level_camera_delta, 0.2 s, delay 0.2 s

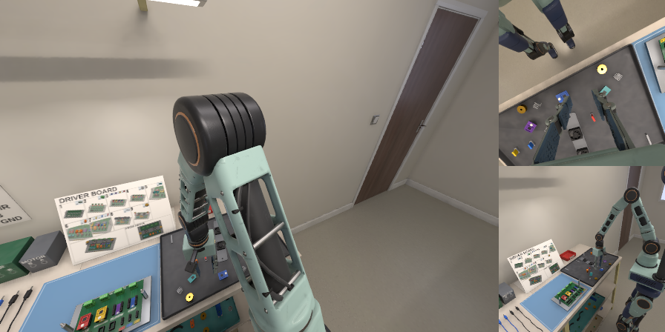R -163 651 341, 0 100 0, -97 0 -23, 49. Base. Camera 742, 0 51 86, 100 0 0

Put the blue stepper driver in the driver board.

R553520518500477500503 B500500500
